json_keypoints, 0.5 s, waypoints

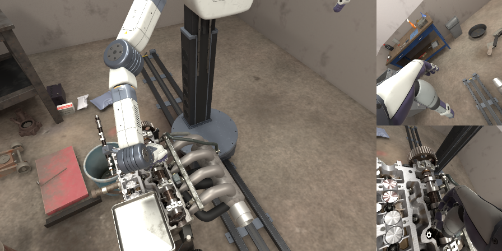R 433 -474 743, 0 0 -100, -72 70 0, 0, tips 18 35 107, 18 57 109, 6 44 74, -9 40 65, -21 39 59. L 625 -13 1258, 0 0 -100, -100 0 0, 96, tips 15 12 123, 21 -106 124, 4 -106 125, -13 -107 122, -28 -104 102. Base. Camera 920 -562 1474, -61 29 -74, 44 90 -1
{"right": {"points": [433.2, -473.8, 863.5, 440.5, -480.9, 743.5, 426.0, -466.9, 743.5], "thumb": [17.5, 35.3, 106.9], "index": [18.4, 57.4, 108.7], "middle": [6.4, 43.5, 74.2], "ring": [-9.5, 40.3, 65.5], "little": [-21.1, 39.1, 59.4]}, "left": {"points": [624.7, -12.8, 1378.4, 566.7, -12.8, 1258.4, 682.7, -12.8, 1258.4], "thumb": [15.0, 12.0, 123.1], "index": [21.1, -105.6, 124.2], "middle": [4.0, -106.2, 125.3], "ring": [-12.6, -106.9, 121.5], "little": [-28.2, -104.4, 102.2]}, "base": [0.0, 0.0, 0.000]}

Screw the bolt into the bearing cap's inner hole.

{"right": {"points": [434.6, -475.2, 861.5, 435.4, -485.3, 741.5, 433.3, -465.5, 741.5], "thumb": [18.5, 37.0, 104.3], "index": [19.5, 53.1, 106.1], "middle": [6.5, 43.6, 69.4], "ring": [-9.7, 40.8, 61.7], "little": [-21.1, 39.1, 56.0]}, "left": {"points": [625.0, -12.9, 1378.3, 566.9, -12.9, 1258.3, 682.9, -12.9, 1258.3]}, "base": [0.0, 0.1, 0.000]}
